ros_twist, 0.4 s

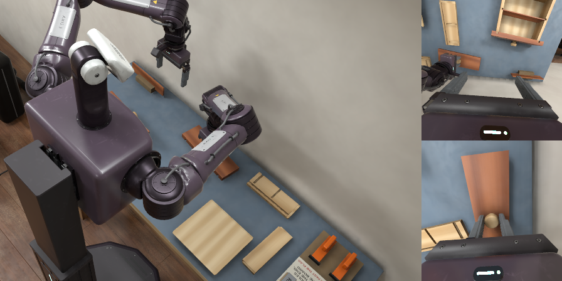R 538 -21 38, 0 0 -100, 99 -15 0, 33. L 492 173 307, 0 0 -100, 0 100 0, 110. Base. Camera -322 -585 1367, 52 35 -78, 68 -72 13

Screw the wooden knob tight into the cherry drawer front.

right_twist: {linear: {x: -0.002, y: 0.000, z: -0.001}, angular: {x: 0.00, y: 0.00, z: -0.10}}
right_gripper: {position: 0.001}
left_twist: {linear: {x: 0.000, y: 0.000, z: 0.000}, angular: {x: 0.00, y: 0.00, z: 0.00}}
left_gripper: {position: 0.110}
cmd_vel: {linear: {x: 0.000, y: 0.000}, angular: {z: 0.000}}
